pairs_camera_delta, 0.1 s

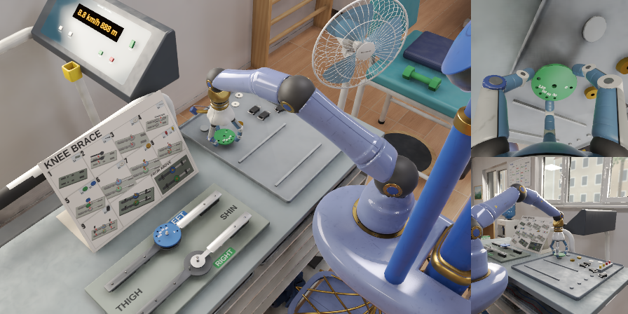R -45 -69 1596, 3 66 75, 61 -61 51, 72, tips 0 -35 146, 42 24 147, -42 25 147. Base. Camera 1138, 1 -69 -72

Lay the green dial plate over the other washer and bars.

position x=+1 y=+2 z=-1 rotation rx=+0.0 ry=+1.4 rz=+0.7 grip=-15 thumb thumb_x=+0 thumb_y=+5 thumb_z=-1 index index_x=-10 index_y=-3 index_z=-1 middle middle_x=+10 middle_y=-3 middle_z=-1 | base forward=+0 left=+0 turn_left=+0.0
